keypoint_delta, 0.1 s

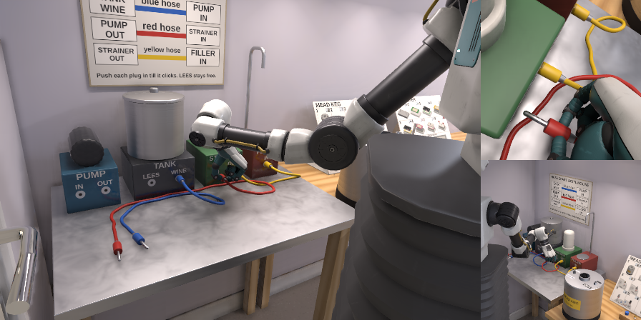R -29 392 839, -29 96 1, 86 26 45, 4, tips 18 33 106, 18 59 108, 7 45 62, -10 43 56, -22 42 51. Base. Camera 433, 2 35 93, 100 -6 0

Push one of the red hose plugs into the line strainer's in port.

R496500504505501502497499498t502519489i504481487m500499501r500499500l500500500
